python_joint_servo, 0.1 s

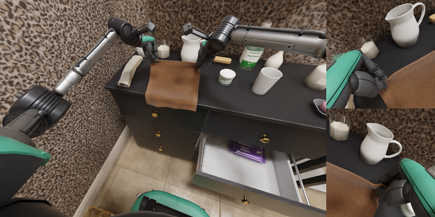R joints 106 15 -103 73 62 -51 76, 674 47 957, 13 23 -96, 99 0 13, 0, tips 13 43 122, 17 56 125, 3 54 125, -12 49 122, -27 51 110. L joints 63 44 -37 85 54 -65 27, 672 251 956, 13 -23 -96, -99 1 -14, 0, tips 15 -40 124, 20 -50 125, 3 -50 126, -12 -47 122, -28 -49 110. Torso joints 220. Base. Head 18 42. Camera 145 26 1265, 60 23 -77, 31 -95 -5
right.servo_j([1.856, 0.259, -1.790, 1.271, 1.082, -0.890, 1.332])
right.gripper.move(0.000)
right.move_thumb(0.013, 0.043, 0.122)
right.move_index(0.017, 0.056, 0.125)
right.move_middle(0.003, 0.054, 0.125)
right.move_ring(-0.012, 0.049, 0.122)
right.move_little(-0.027, 0.051, 0.110)
left.servo_j([1.091, 0.768, -0.649, 1.483, 0.940, -1.129, 0.470])
left.gripper.move(0.000)
left.move_thumb(0.015, -0.040, 0.124)
left.move_index(0.020, -0.050, 0.125)
left.move_middle(0.003, -0.050, 0.126)
left.move_ring(-0.012, -0.047, 0.122)
left.move_little(-0.028, -0.049, 0.110)
torso.move(0.220)
base.move(0.000, 0.000, 0.000)
head.move(0.315, 0.732)

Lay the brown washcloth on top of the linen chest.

right.servo_j([1.826, 0.227, -1.788, 1.193, 1.084, -0.859, 1.296])
right.move_thumb(0.019, 0.068, 0.110)
right.move_index(0.019, 0.038, 0.118)
right.move_middle(0.004, 0.046, 0.121)
left.servo_j([1.101, 0.734, -0.662, 1.423, 0.911, -1.098, 0.453])
left.move_thumb(0.019, -0.071, 0.109)
left.move_index(0.019, -0.031, 0.117)
left.move_middle(0.005, -0.040, 0.120)
